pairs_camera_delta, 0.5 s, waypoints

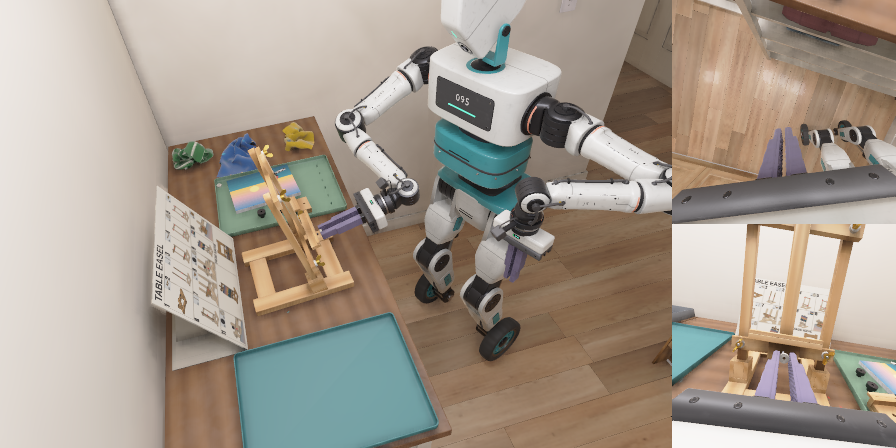R -33 20 1311, -91 42 -1, -30 -64 71, 17. L 437 125 1171, 9 72 69, -63 -49 60, 6. Base. Camera 1042, -9 -72 -69

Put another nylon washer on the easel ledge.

R: position x=-3 y=+2 z=-1 rotation rx=+0.1 ry=+0.0 rz=+0.0 grip=-4 | L: position x=+0 y=+0 z=+0 grip=+2 | base forward=+0 left=+0 turn_left=+0.0
